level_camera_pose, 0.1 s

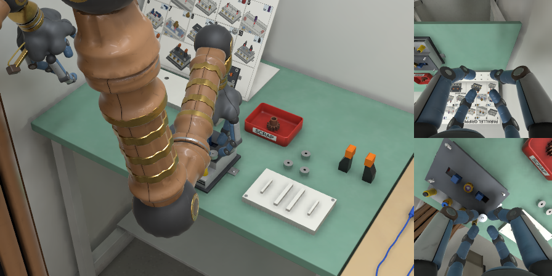R 19 1001 1118, 1 100 0, 77 -1 -64, 34, tips 0 -27 178, 26 0 179, 0 27 178, -26 0 179. L -333 880 1279, 26 88 39, -94 33 -12, 50, tips 0 35 179, 35 0 179, 0 -35 179, -34 0 179. Base. Camera 1102, 0 66 75, 100 0 0
R505750529501600500577499436034t500500500i500500500m500500500r500500500 L417720570526588539406533488050t500500500i500500500m500500500r500500500 B500500500

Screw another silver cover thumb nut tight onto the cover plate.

R506749530500600500582500442038t500498500i502500500m500503500r497500500 L417720570526588539406533488049t500500499
